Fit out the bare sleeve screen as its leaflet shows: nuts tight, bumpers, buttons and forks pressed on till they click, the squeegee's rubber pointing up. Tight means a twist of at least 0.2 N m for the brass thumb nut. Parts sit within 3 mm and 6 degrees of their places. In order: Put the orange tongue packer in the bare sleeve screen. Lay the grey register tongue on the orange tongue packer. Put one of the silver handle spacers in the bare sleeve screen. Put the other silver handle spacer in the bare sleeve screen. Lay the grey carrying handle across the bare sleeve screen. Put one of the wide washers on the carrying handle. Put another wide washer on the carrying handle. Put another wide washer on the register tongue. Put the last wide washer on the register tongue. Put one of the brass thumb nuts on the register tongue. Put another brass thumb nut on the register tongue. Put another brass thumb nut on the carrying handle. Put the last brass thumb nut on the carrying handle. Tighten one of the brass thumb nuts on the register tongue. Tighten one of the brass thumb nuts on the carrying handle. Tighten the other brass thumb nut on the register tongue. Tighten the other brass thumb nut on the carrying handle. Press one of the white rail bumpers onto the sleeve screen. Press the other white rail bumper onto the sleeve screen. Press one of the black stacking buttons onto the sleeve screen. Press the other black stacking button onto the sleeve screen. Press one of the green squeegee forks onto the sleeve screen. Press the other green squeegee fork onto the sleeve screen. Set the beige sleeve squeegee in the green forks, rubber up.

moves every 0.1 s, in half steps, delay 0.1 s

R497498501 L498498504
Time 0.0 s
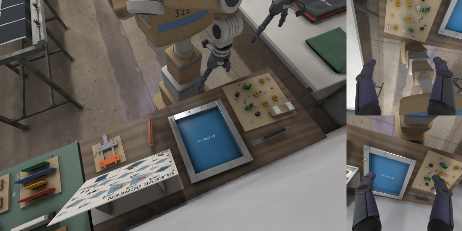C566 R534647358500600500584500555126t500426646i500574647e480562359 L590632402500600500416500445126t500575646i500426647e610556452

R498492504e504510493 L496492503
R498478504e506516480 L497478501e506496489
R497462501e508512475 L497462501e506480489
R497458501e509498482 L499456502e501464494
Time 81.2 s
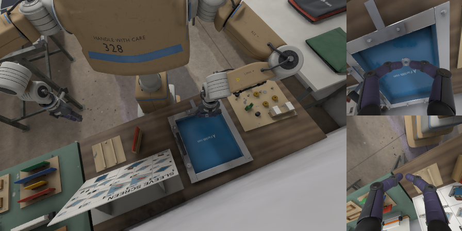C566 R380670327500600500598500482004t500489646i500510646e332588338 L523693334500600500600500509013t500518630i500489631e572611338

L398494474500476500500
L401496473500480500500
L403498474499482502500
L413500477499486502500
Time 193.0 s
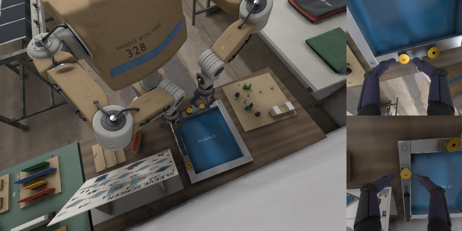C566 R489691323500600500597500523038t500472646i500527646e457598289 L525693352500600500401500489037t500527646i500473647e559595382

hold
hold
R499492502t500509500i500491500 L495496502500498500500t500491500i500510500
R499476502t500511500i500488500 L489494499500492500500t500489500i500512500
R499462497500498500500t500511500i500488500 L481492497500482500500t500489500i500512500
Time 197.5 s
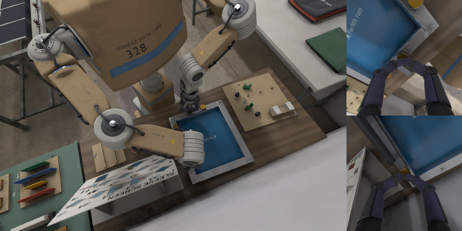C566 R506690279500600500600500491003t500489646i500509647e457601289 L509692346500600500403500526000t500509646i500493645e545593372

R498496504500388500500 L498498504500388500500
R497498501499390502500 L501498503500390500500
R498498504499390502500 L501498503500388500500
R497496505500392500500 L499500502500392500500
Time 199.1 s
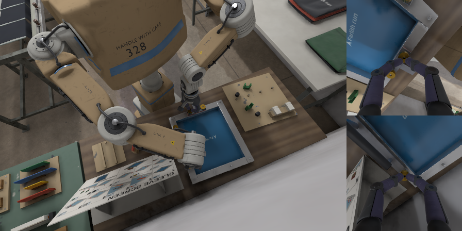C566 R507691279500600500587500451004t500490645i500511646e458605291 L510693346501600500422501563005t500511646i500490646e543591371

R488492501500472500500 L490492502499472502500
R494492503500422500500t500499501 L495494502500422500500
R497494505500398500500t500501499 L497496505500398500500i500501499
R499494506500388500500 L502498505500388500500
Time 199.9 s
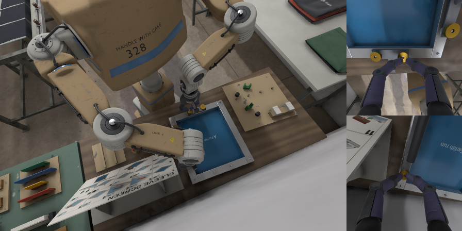C566 R506691279501600500574500568005t500489646i500510647e457600289 L508692346500600500416500446005t500511646i500490647e547599374

R496506503499426502500 L499506502501426498500
R498514504 L501518503
R498514504500532500500i500501500 L498516504500532500500
R496514503500582500500 L497512501499582502500i500498501
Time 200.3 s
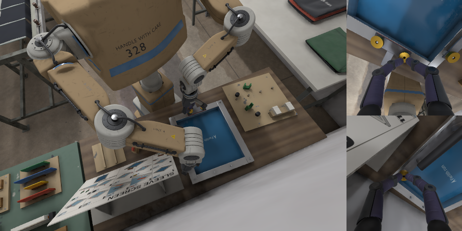C566 R506691279500600499556500583005t500488646i500509646e458600290 L509693346501600500431501428005t500512646i500491645e546601374

R497514501500606500500t500501500 L497512501499606502500
R496512500500614500500t500502500i500502502 L497512501500612500500
R494512499500616500500i500502502 L496512500500616500500i500499502
R492512498500616500500t500502500 L496512500501616503500
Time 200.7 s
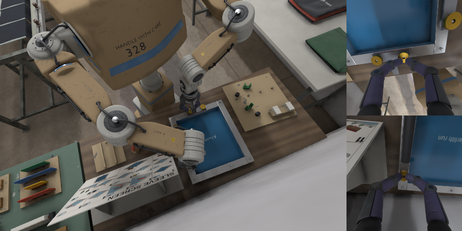C566 R506691279500600499599500517005t500488646i500510645e458604291 L509693347501600500400501500005t500510646i500489645e545595372

R491512500500614500500i500502502 L494510499501614503500i500500503
R491510500502614501500 L492510498501614503500
R489502499502578501500i500502503 L489502499501578503500
R488492501 L488492501t500502501i500499504
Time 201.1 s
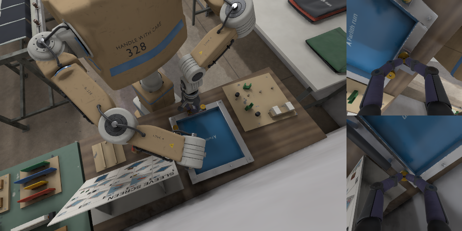C566 R507691279501600500587499450005t500489646i500511646e458606292 L510693346501600500423500563004t500510646i500490645e543591371

R488490501500472500500 L490490502499472502500t500501500
R492494503500420500500 L495494502500420500500
R497496505500394500500t500499500i500499499 L498496504500394500500i500500499
R499496506499392502500 L502498505500392500500i500501498
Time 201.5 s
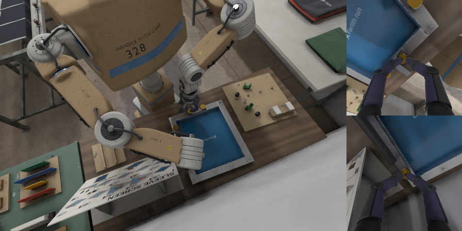C566 R505691279500600500600500492006t500490646i500512648e456605290 L508692346500600500403500525007t500512646i500489649e545593372

R497496505499390502500i500498498 L500498504500390500500
R497496505500392500500i500499499 L501498503498392499500
R496496503500426500500 L499498502501426498500
R496496503500470500500 L498498504501470498500
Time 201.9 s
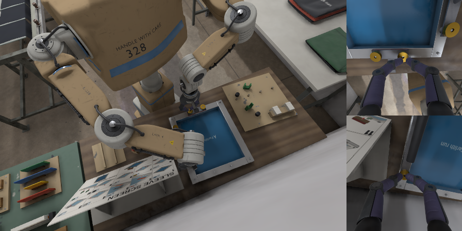C566 R506691279500600500583500556005t500489646i500510647e457603290 L509692346500600500409500458006t500512646i500490647e546597373

hold
hold
R497498505500498500500 L499498502500498500500
R497498505500462500500 L499498502500462500500
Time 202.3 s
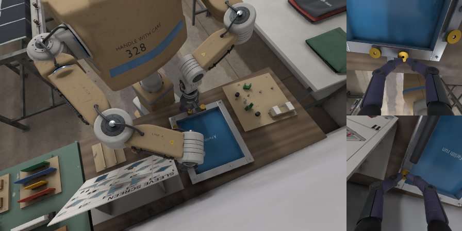C566 R505690279500600500578500562005t500489646i500510647e457603290 L508692346500600501412500452006t500512646i500490647e546598373

R498498504500422500500 L501500503500422500500
R500506500500434500500 L504508502498434499500
R503516499 L504518500498476499500
R503512499500532500500 L503516499499532502500
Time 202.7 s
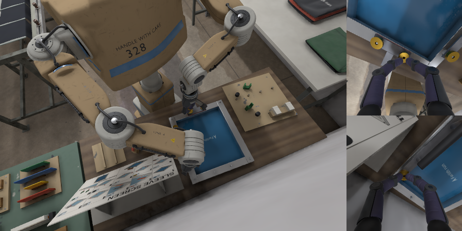C566 R506692279500600500548500588004t500488646i500509645e458602291 L509693346500600500438500422005t500512646i500490645e547601374

R501512498498582499500 L503512499499582502500t500499500
R499512497500608500500t500501500i500502502 L501512498500608500500i500499502
R499510497500614500500 L501512498500614500500
R496510498500616500500i500503502 L499512497499616502500t500499500
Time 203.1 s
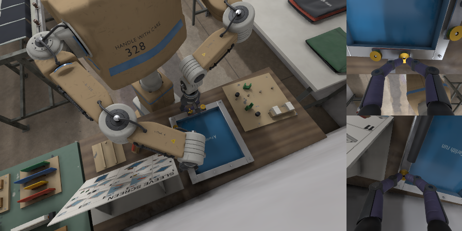C566 R506692279500600500593500537004t500488646i500509645e459605293 L509693346500600500402500480005t500511646i500490645e546597373

R496510498500616500500t500502500i500503503 L499512497499614502500i500499503
R496510498500614500500i500504503 L497512496497612501500
R495510497500612500500 L495512497497612501500i500498503
R494502499500578500500i500505503 L492504498500578500500t500498500
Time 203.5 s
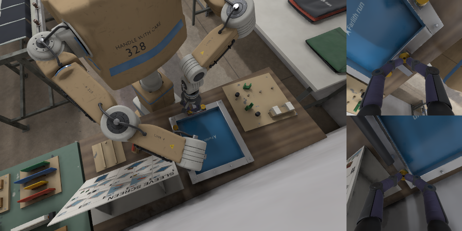C566 R507692279500600500590500457004t500488647i500508646e459607293 L510693346500600499419500558005t500512646i500491645e544591372

R494492499500530500500t500503499i500506503 L492494498i500497503
R494490499500472500500 L492492498499472502500t500498500i500497503
R495492502500422500500i500505502 L495494502499420502500
R495494506500396500500t500500499i500499499 L499496506500396500500t500500499i500499500
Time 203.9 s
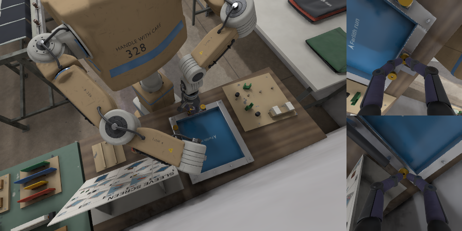C566 R506691278500600500593500462006t500490646i500513648e459607293 L509692345500600500415500553006t500510646i500488648e544590371

R496496507498390499500t500499500 L502498505500392500500t500501500i500501499
R497496505498390499500i500497498 L498498504500390500500
R496496503500388500500 L499498502500388500500i500501499
R496496503500392500500 L499498502500390500500
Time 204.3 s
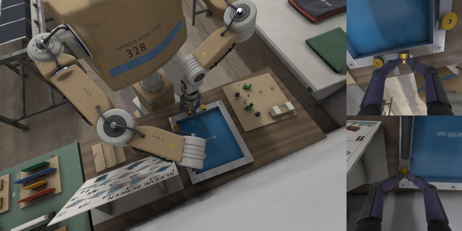C566 R506691278500600500591500542005t500490646i500511647e458605291 L509692345499600500403499474006t500511646i500489647e546596373

R497498505500394500500 L498498504500392500500
R497506505499426502500 L498506504500426500500
R495516504 L499516502
R496514503500532500500 L501516503500532500500
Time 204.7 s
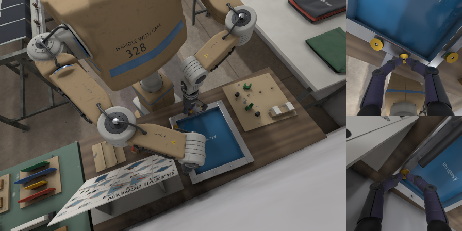C566 R506691278500600500548500588005t500489646i500510646e458603291 L509693345499600500438500422005t500511646i500490646e547601374

R495512502500582500500 L499514502500584500500
R495510502500606500500i500501502 L497512501500606500500
R495510502500612500500 L497512501500612500500
R495510502500616500500 L497512501500616500500
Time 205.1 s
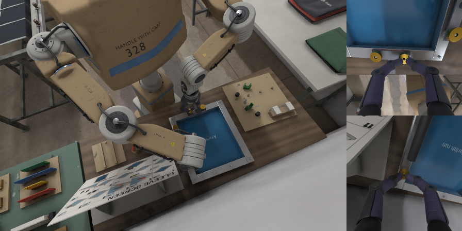C566 R507692278501600499593500537005t500488646i500509645e459606292 L509693346500600500402500479005t500511646i500490645e546597373

R495510502502616501500i500502503 L497512501500614500500i500499503
R495510502502614501500t500502500 L497512501500614500500
R494510503500610500500i500503503 L497512501499610502500i500498503
R494502503500576500500t500503500i500504503 L496504503499578502500t500499500i500498503
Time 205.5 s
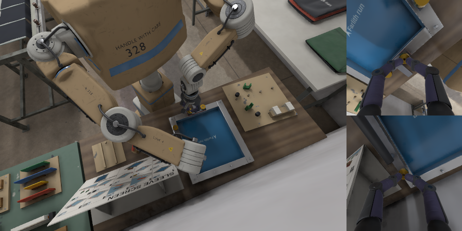C566 R507692278500600499590500456004t500487646i500508646e459608293 L510693345500600500419500558005t500512646i500491645e544591371

R495492504 L495494502500530500500
R495490504500472500500t500503499i500505503 L495492502502472501500i500497503
R496492503500422500500 L496494503499420502500
R495496504500396500500t500500499i500500499 L499496506500396500500i500499500
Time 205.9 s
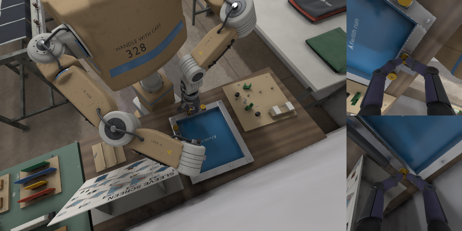C566 R506691278500600500596500471005t500490646i500512649e458608292 L509692345500600500411500545006t500511646i500488648e544591372

R496496507500390500500t500499500i500499498 L499498506500390500500i500500499
R496496507500390500500i500498498 L498498504500388500500i500501499
R495496504500388500500 L499498502500388500500i500501499
R496496503500388500500 L499498502500388500500i500501499
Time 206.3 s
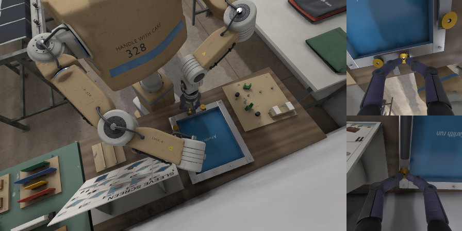C566 R506691278500600500586500551005t500490646i500511647e458606291 L509692345500600500407500464006t500511646i500489647e547597373

R496496503499392502500 L499498502500392500500
R497506505500426500500 L501506503500426500500
R497516505 L501518503
R498514504500532500500 L498516504500532500500
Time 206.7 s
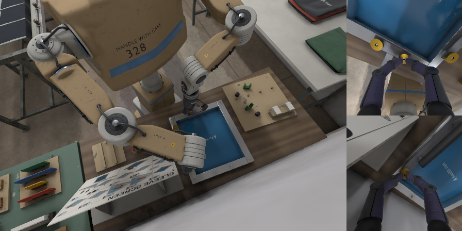C566 R507692278500600501548499588004t500489646i500510645e458605292 L509693345499600500438500421005t500511646i500490645e547601374

R496512503499582502500 L496514503500582500500
R495512502500608500500 L497512501500608500500i500499502
R495512502500614500500i500502502 L498512504500616500500
R495510502500616500500 L498512504500616500500
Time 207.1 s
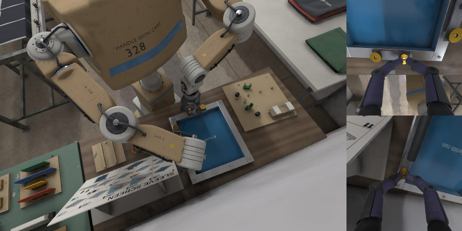C566 R507692278500600500593500537005t500488646i500509645e459607293 L509693345500600500402500480005t500511646i500490645e546596373

R496510503500614500500 L496512503500614500500i500499503
R495510502500614500500i500503503 L496512503500614500500
R496510503500612500500t500502500 L496512503500612500500
R496502503502578501500i500504503 L496504503502578501500i500498503
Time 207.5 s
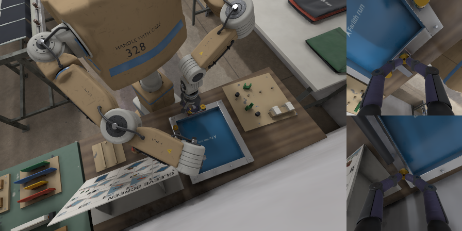C566 R507692278500600499590500457004t500487646i500508645e459609294 L510693345501600499419501558005t500511646i500490645e543591371

R495492504 L496494503501530503500
R495490504500470500500t500503499i500505503 L496492503501470503500i500497503
R495492504498420499500 L496494503500420500500
R495494504500396500500t500500499i500501500 L497496505500396500500i500499500
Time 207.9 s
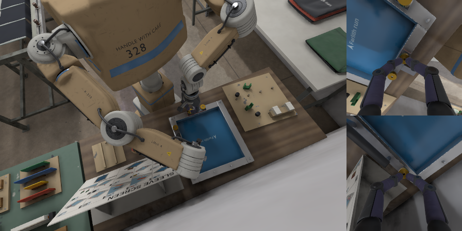C566 R507691278500600500596500471006t500490646i500513648e458608293 L509692345500600500411500545006t500511646i500488648e544591372

R495496504500390500500t500499500i500499498 L499498506500390500500i500501499
R497496505500388500500i500498498 L500498504500388500500
R495496504500392500500 L499498502500390500500i500501499
R495496504500426500500 L499498502500426500500
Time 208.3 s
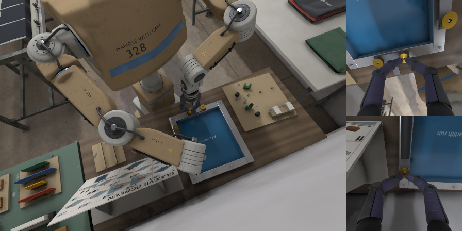C566 R506691278500600500586500551005t500489646i500511647e458607292 L509692345499600500407499464005t500511646i500489647e547597373

R495498504500472500500
R498498504500494500500
L499498502500500500500
R497496505
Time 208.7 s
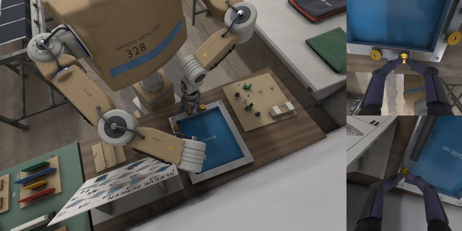C566 R506691278500600500579500562005t500489646i500511647e458606292 L509692345499600500412500453005t500511646i500489647e547598373

hold
hold
R495496504500498500500 L500498504498498499500
R495496504500464500500 L500498504498462499500
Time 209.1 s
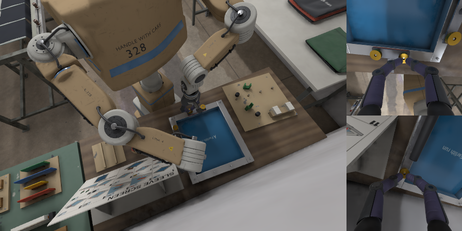C566 R506691278500600500579500562005t500489646i500511647e458606292 L509692345500600500412500453005t500511646i500489647e547598374

R498498504500422500500 L498498504500420500500
R497506505500432500500 L499506502500432500500
R497514505 L501516503501474498500
R497512505500532500500 L501514503501532498500
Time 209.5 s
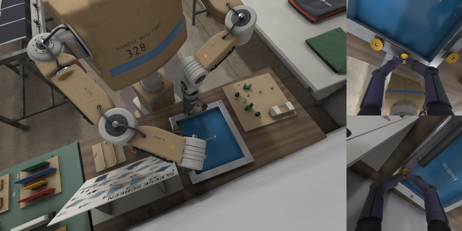C566 R507692278500600500547500588005t500488646i500510645e459606292 L509693346500600500438500422005t500512646i500490646e547601374

R494510503500582500500 L499512502500582500500i500499501
R494510503500608500500 L499512502500608500500
R494510503499612502500i500502502 L499512502500612500500i500499502
R495510504500616500500 L499512502500616500500
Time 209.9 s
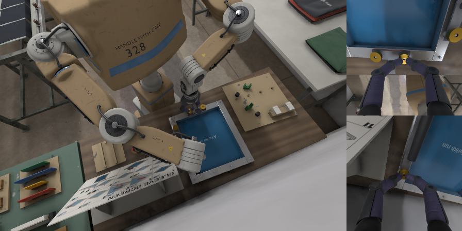C566 R507692278500600499593500537005t500488646i500509645e459608293 L509693346501600500402501479005t500511646i500490645e546596373

R495510504502614501500t500502500 L499512502500614500500
R494510503502616501500i500503503 L499512502500616500500i500499503
R495510504500612500500 L499510502500612500500
R495502504500576500500 L496502503502576501500
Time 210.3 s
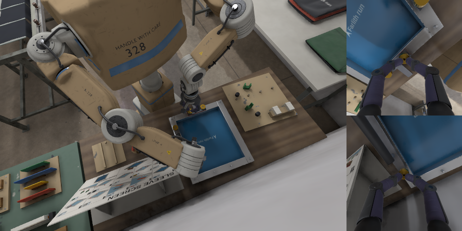C566 R506692278500600499594500465005t500488646i500509645e459609294 L510693345501600499414501550005t500512646i500490645e544592372

R495492504t500503499i500504503 L496492503502528501500i500498503
R495490504500472500500 L496492503500472500500
R495492504500420500500t500503499i500504502 L498494504500422500500
R495494506500396500500t500499500i500501500 L497496505499396502500i500500499
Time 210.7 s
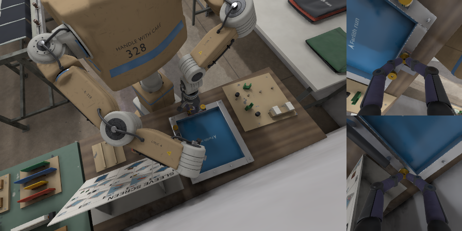C566 R506691278500600500596500471005t500490646i500512648e458608293 L509692345501600500411500546006t500511646i500488648e544591371

R496494507500390500500i500499498 L498496504497388501500i500501498
R497496505500390500500i500498498 L500498504498388499500
R496496503500386500500 L501498503500386500500
R496496503502388501500 L499498502500390500500
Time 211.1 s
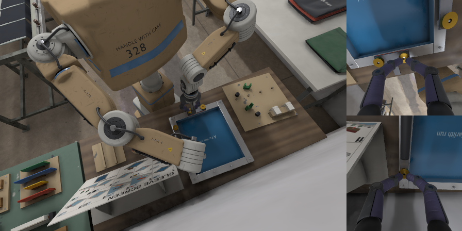C566 R506691278500600499586500551005t500489646i500511647e458607291 L510692345500600500407500464005t500511646i500490647e547597373

R497498505502392501500 L498498504500392500500
R497506505500426500500 L499508502500426500500
R495516504 L499518502
R495514504498532499500 L498514504498532499500t500501500
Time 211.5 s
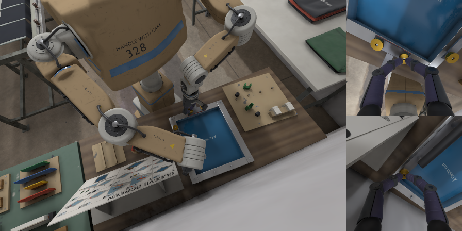C566 R506692278500600500548500588006t500488646i500510646e458605292 L509693345500600500438500422004t500510646i500489646e547600374

R495512502499582502500 L500514504501582498500
R495510502501608503500t500502500 L500514504503608499500
R495510502500612500500i500501502 L500512504502612501500
R495510502500616500500 L500512504500616500500t500502502i500501502
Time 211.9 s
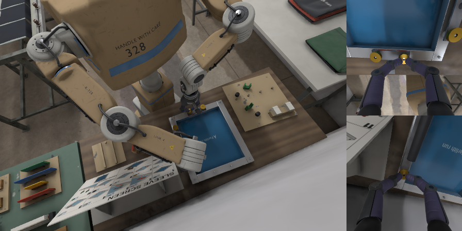C566 R507692278500600500593500537006t500488646i500510645e459608293 L509693345500600500402500480005t500510645i500489646e546596373

R494510503500614500500 L499512502501614498500
R495510504500614500500t500503499i500501502 L499512502501612498500
R494510503500610500500 L499512502500610500500
R495502504502578501500i500501503 L498504504502578501500t500502502
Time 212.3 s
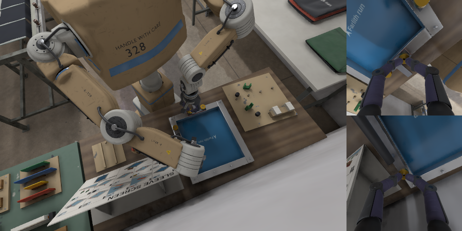C566 R507692278500600499590499457006t500488646i500510646e459609294 L510693345501600499418501558004t500510646i500490646e543590371

R495492504502530501500i500502503 L498494504
R495490504500472500500t500503499 L498492504500472500500t500502502
R495492504500422500500 L496494503498420499500i500499500
R495494506500396500500t500499500i500501500 L497496505498396499500t500499499
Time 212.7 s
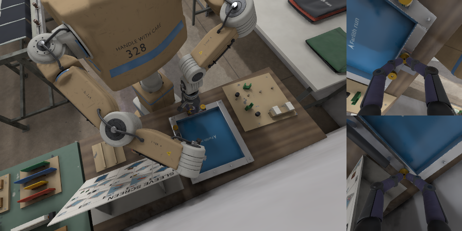C566 R506691278500600500596500471004t500491646i500511648e458608293 L509692345501600500410501544006t500512648i500490648e544591371

R495496506500390500500i500499498 L500498504500392500500i500500499
R495496504500390500500 L501498503499390502500
R498496504500390500500 L499498502498390499500
R498496504500390500500 L498498504500388500500
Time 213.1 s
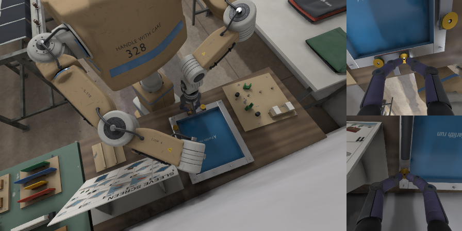C566 R506691278500600500586500551004t500489646i500510647e458607292 L510692345500600500407500465005t500511646i500490647e546596373

R497498505500392500500 L498498504500390500500
R495506504499426502500 L499506502498426499500
R495516504 L499518502
R497512505500532500500 L500516504500532500500
